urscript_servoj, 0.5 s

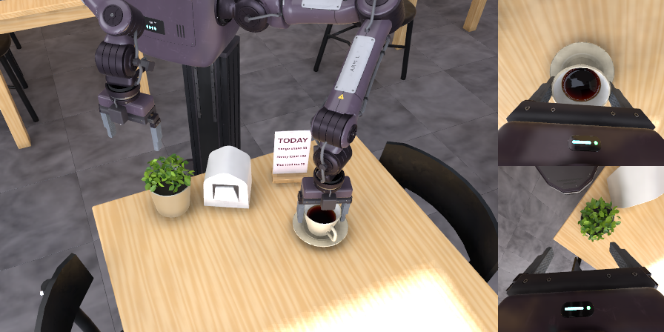R joints 132 -4 -119 92 -55 41 -172, 438 73 242, 0 0 -100, 0 100 0, 110. L joints -5 104 -25 104 -57 6 128, 343 508 50, 0 0 -100, -41 91 0, 94. Torso joints 663. Camera 1095 611 968, -66 -26 -71, -37 93 0
servoj([2.3118, -0.0719, -2.0837, 1.6060, -0.9652, 0.7172, -3.0047]) # right
rq_move(0) # right
servoj([-0.0876, 1.8090, -0.4357, 1.8147, -1.0034, 0.1113, 2.2302]) # left
rq_move(38) # left
set_torso([0.663])

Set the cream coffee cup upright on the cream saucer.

servoj([2.3114, -0.0724, -2.0841, 1.6052, -0.9652, 0.7175, -3.0050]) # right
servoj([-0.0907, 1.8042, -0.4370, 1.8148, -1.0002, 0.1043, 2.2304]) # left
rq_move(49) # left
